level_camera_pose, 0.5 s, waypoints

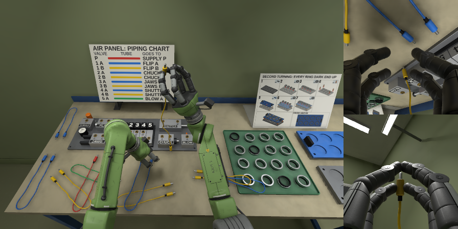R -4 263 428, -47 -85 24, 52 -4 85, 0, tips 19 -4 147, 18 7 148, -18 11 147, -18 -13 147. L -95 654 380, 30 93 21, -58 0 82, 29, tips 18 23 147, 18 -23 147, -18 -23 147, -18 23 146. Base. Head 0 46. Camera 741, 0 72 70, 100 0 0
R499566357453415524552496585000t500500500i500500500m500500500r500500500 L476663345530593521442500582029t500500500i500500500m500500500r500500500 B500500500 E500500

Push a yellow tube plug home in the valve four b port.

R497566353451415520545496589000t500510496i500487494m500489496r500511496 L476663345531593521442500582029
